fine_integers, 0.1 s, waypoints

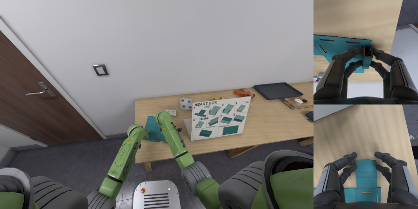R 423 -133 21, -6 -28 -96, -97 23 0, 40, tips 18 -27 147, 18 29 147, -18 33 147, -18 -32 147. L 466 74 26, 42 -6 -91, 15 99 0, 13, tips 18 17 145, 18 -12 146, -18 -14 146, -18 15 146. Base. Head -3 49. Camera 109 -4 772, 65 -4 -76, -6 -100 0
42332,-13332,2124,17988,-22753,2705,3995,1846,-2736,14670,1842,2859,14707,-1842,3345,14684,-1842,-3177,14706,46580,7419,2599,2008,26991,-442,1308,1824,1703,14516,1842,-1206,14550,-1842,-1391,14566,-1842,1521,14647,0,0,0,-592,8591

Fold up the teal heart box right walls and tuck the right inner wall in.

42236,-13323,1947,17980,-22713,2715,3551,1846,-2512,14666,1842,2695,14699,-1842,3698,14672,-1842,-3455,14592,46610,7347,2536,2017,27000,-429,0,1824,656,14113,1842,403,13847,-1842,445,13815,-1842,-675,13652,6,-9,-7,-495,8591
